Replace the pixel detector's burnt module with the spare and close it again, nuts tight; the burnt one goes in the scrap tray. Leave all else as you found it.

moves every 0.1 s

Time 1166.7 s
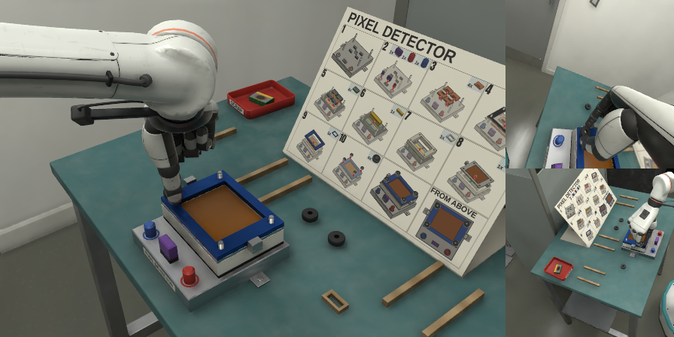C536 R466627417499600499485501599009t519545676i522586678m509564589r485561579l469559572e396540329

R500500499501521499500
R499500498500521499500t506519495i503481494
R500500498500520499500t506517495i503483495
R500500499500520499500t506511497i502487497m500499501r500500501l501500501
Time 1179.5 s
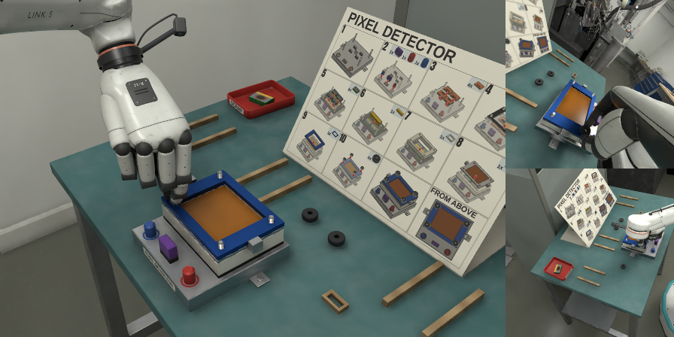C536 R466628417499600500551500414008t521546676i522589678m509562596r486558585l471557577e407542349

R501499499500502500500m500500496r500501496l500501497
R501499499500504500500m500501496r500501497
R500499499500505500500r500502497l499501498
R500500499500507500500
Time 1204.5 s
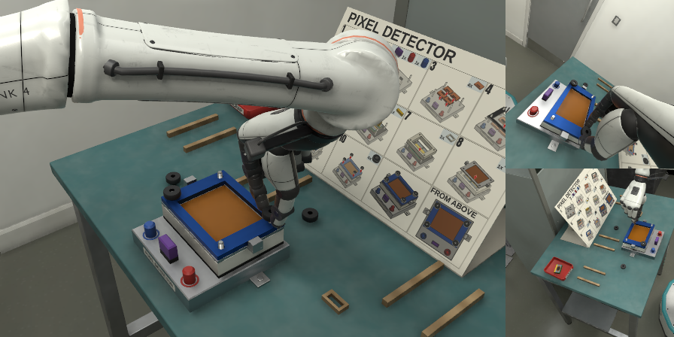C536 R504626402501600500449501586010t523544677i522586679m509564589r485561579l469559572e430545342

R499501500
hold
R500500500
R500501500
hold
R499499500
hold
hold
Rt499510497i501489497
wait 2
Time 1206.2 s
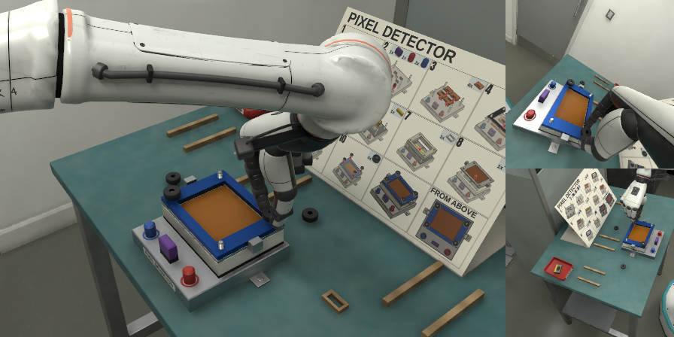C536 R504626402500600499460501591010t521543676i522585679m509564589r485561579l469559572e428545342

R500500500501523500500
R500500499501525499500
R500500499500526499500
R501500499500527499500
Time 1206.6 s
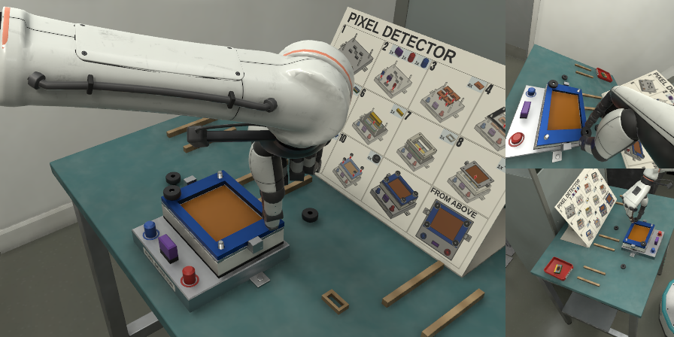C536 R505626402499600499493501600010t521543676i522585679m509564589r485561579l469559572e417542338

R501500499501526498500
R501500499501525498500
R501500498500526499500
R500500499500526499500
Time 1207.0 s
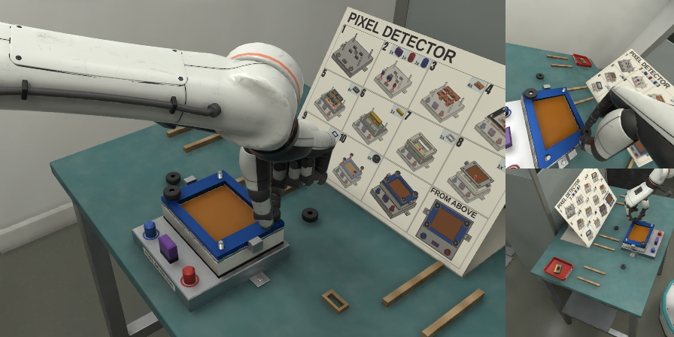C536 R505626403499600500537501593010t522543676i522585679m509564589r485561579l469559572e406540334

R500501499500526498500
R500501498500525498500
R500500498499524499500
R500501498499524499500
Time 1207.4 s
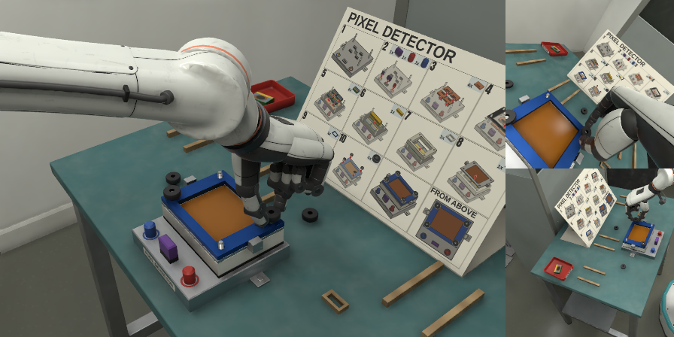C536 R505626403499600500569500572010t522544676i522586679m509564589r485561579l469559572e397540330

R500501498499522499500
R500501498500521499500
R501501498499522500500
R500501498499522500500
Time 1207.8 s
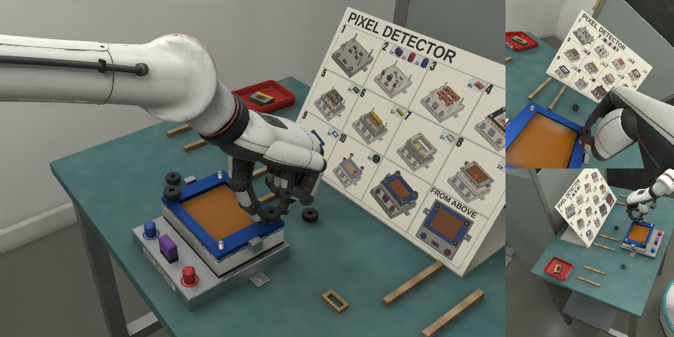C536 R506626402499600501589500545010t522544676i522585679m509564589r485561579l469559572e393540328

R500501498499522500500
R499500498499524500500
R500501498499525500500
R500501498499526500500
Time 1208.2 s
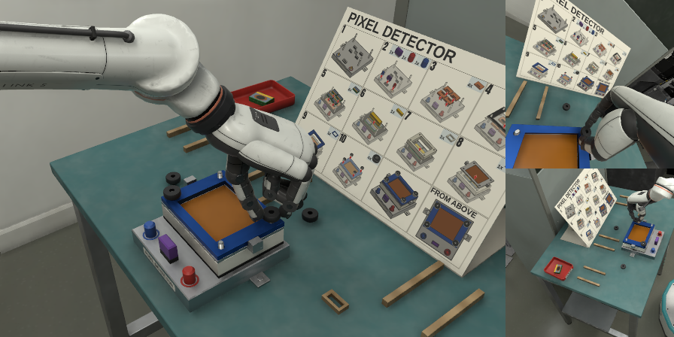C536 R506626402500600501599500515010t522544676i522586679m509564589r485561579l469559572e395540328

R500500498499526500500
R500500498499527500500
R499500498499527500500
R499501498499526501500
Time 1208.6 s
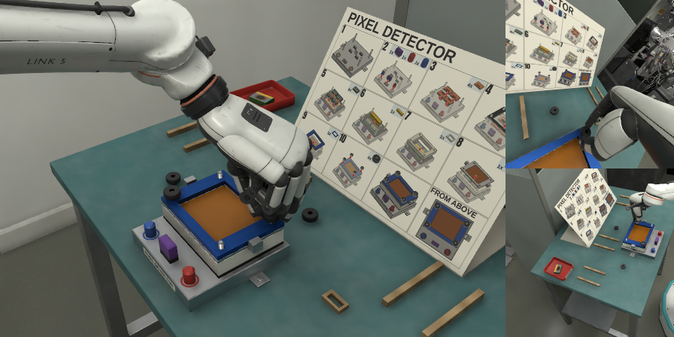C536 R506626402501600501595499470010t522544676i522585679m509564589r485561579l469559572e400540332

R499501498499525501500
R499501498499526501500
R499501498499526501500
R499501498499526502500
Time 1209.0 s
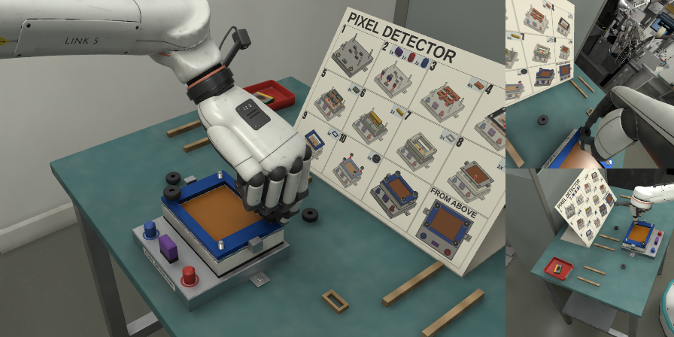C536 R506626401501600501576500435010t523543676i522585679m509564589r485561579l469559572e408541341

R499502499499526502500
R499502499499525501500
R498501498500525501500
R498501498500525502500
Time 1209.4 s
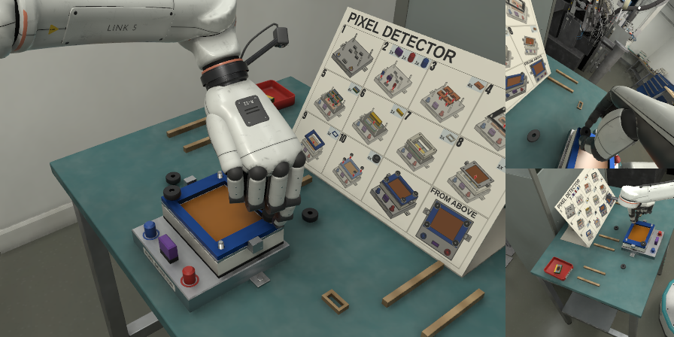C536 R506626401502600501549500413010t522543676i522585679m509564589r485561579l469559572e416543351

R499501499500521502500
R499501499500515501500
R499501499500508501500
R499501499
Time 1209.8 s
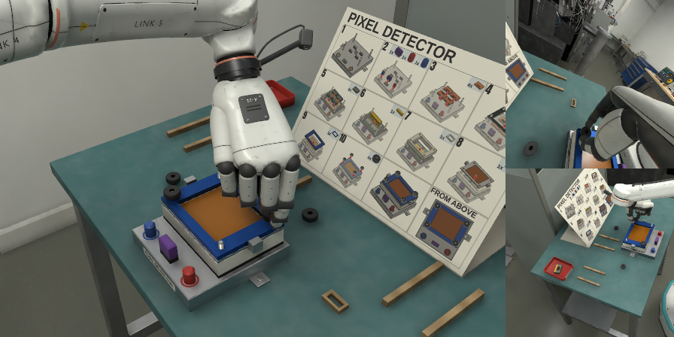C536 R506626401502600501527500404010t522543676i522585679m509564589r485561579l469559572e422546356

hold
R499501499500500501500
hold
hold
R499499499500500500500
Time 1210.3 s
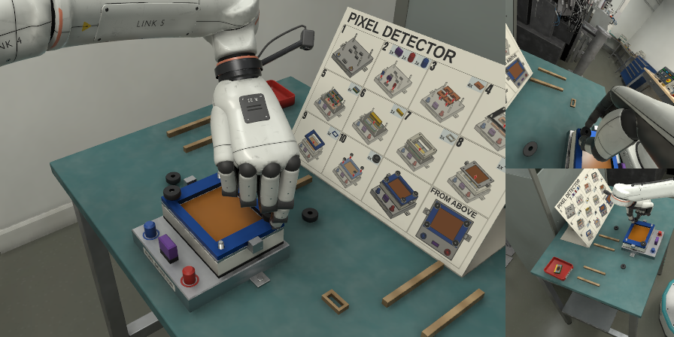C536 R506626401501600500526500404010t522543676i522585679m509564589r485561579l469559572e422546356

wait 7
Rt499507498i501492497
Rt500503499i501497499
Rt500499500i500501500l500500501
Rt500499500i500501500l500500501
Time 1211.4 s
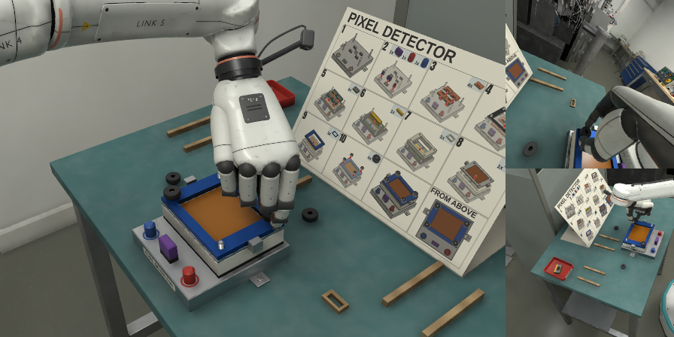C536 R506626401501600500526500404013t522541676i522587679m509564589r485561579l468559572e422546356

Rt500498500i499502500l501500500
Rt500498500i499502500l501500500
R500499499t500495500i499507500m500499502r500499502l501499501
Rt500494500i499510499m500501505l500500504
Rt500496500m500500507r500497508l501498505
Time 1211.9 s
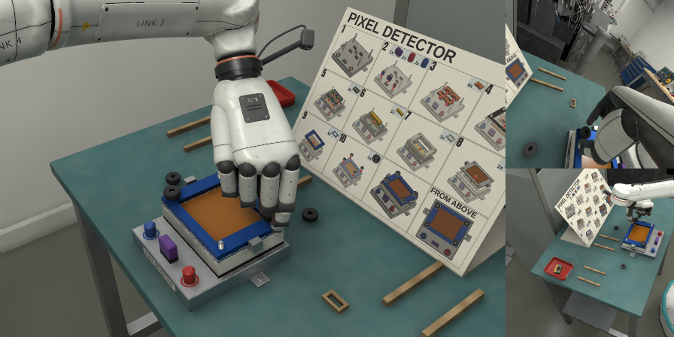C536 R506626401501600500526500404023t521535676i521595678m509564593r485560582l468559575e422546356

Rt500501500i500503500m500496508r500498506l501497508
R499499499500499500500t500501500m500498509r501496506l501498505
R499498500500493501500t500501500m500500507r501498505l500501504
R499497500500487501500m500502505r500500503l501500502
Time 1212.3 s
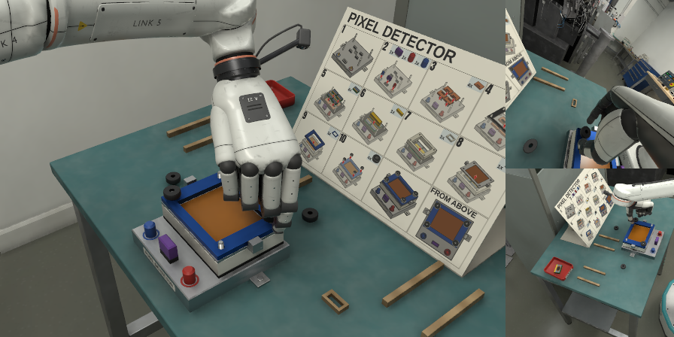C536 R506626401500600500533500406022t521536676i522597678m509562603r486556590l469557582e421546356

R499497499500475500500m500500503r500500502l501500502
R499497499500461500500r500501502
R499498499501452500500r500501502l500499502
R499499499501451499500r500501502
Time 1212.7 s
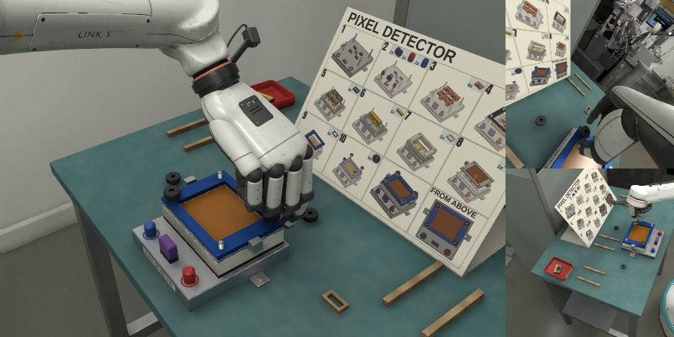C536 R506626402499600499575501434022t521536676i522597678m509561605r486557592l470556584e411541344

R498498499501453499500
R498498500501455499500
R499498499502458499500
R499498499502466499500
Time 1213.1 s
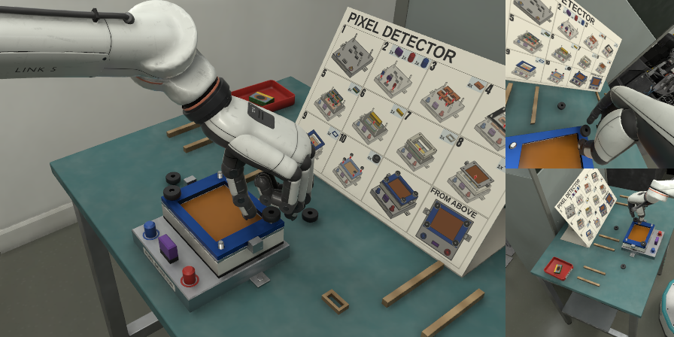C536 R505626402499600498600502504022t521536676i522597678m509561605r486557593l469556585e398540330

R500498499502473499500
R500499499502476499500
R500498499502477499500
R500498499501477499500
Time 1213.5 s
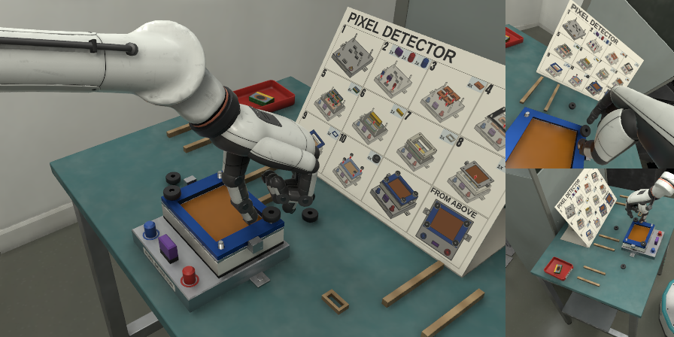C536 R505626402500600499593501536022t521536676i522597678m509561605r486557593l469556585e393540327

R501499499501477500500
R501500499501478500500
R500500499501479500500
R500499499501478501500
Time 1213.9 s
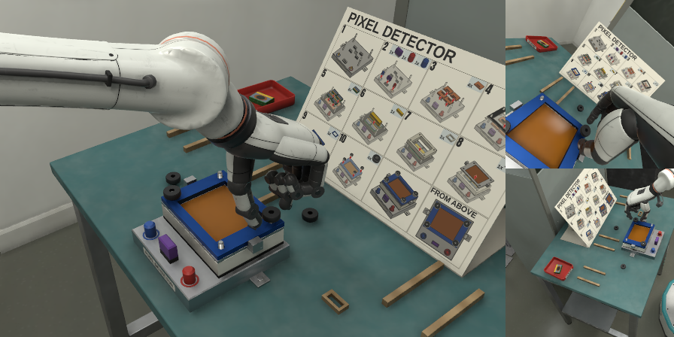C536 R505626402501600498576501565022t521536676i522597678m509561605r486557593l469556585e394540329

R500499500501476501500
R500499500501476501500
R500500500501475501500
R501499500501473501500
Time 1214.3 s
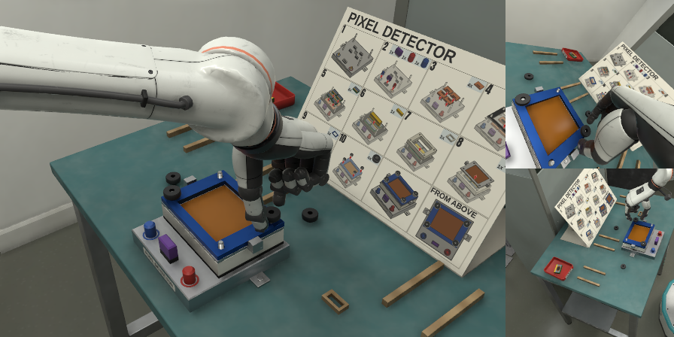C536 R505625402501600499542501591022t521536676i522597678m509561605r486557593l469556585e400540332

R501499500501469501500
R500499500501466501500
R500500499500462501500
R500501499500458502500
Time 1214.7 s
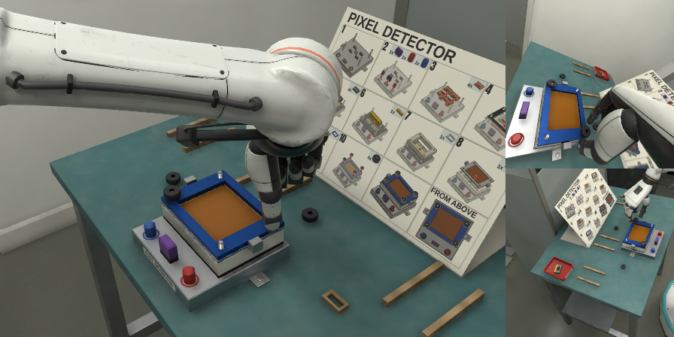C536 R505625401503600500487501599022t521536676i522597678m509561605r486557593l469556585e414541337

R501502500500459502500
R501503500499470502500
R500504499499482502500
R499502499499491502500
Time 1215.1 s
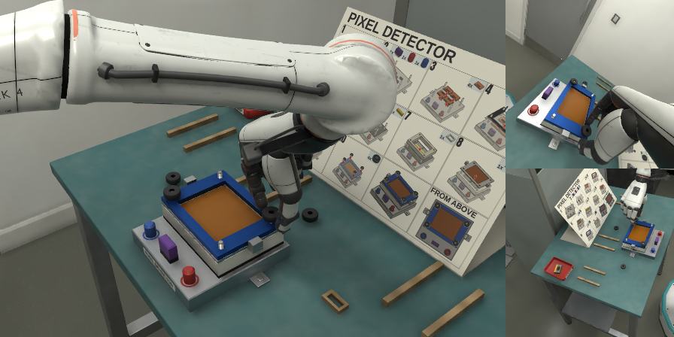C536 R505627401502600500450501586022t521536676i522597678m509561605r486557593l469556585e429545342

hold
hold
Rt500503500i500495500
Rt500504500i500494500
